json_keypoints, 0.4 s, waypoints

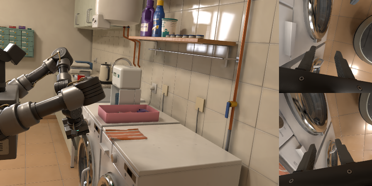R 432 -76 833, 28 18 -94, -96 4 -28, 44. L 436 41 834, 27 -16 -95, -96 4 -28, 44. Base. Camera 168 -1402 1375, 38 91 -18, 92 -38 8
{"right": {"points": [397.9, -96.9, 946.3, 462.7, -77.0, 842.2, 401.0, -74.6, 824.1]}, "left": {"points": [404.2, 61.0, 948.1, 405.7, 42.9, 825.3, 467.1, 40.1, 843.1]}, "base": [0.0, 0.0, 0.000]}

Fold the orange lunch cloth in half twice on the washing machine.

{"right": {"points": [395.0, -88.5, 944.3, 484.4, -67.8, 859.9, 426.3, -65.6, 825.8]}, "left": {"points": [402.2, 78.7, 945.6, 431.7, 57.3, 826.4, 489.6, 54.9, 860.0]}, "base": [-0.1, 0.0, 0.000]}
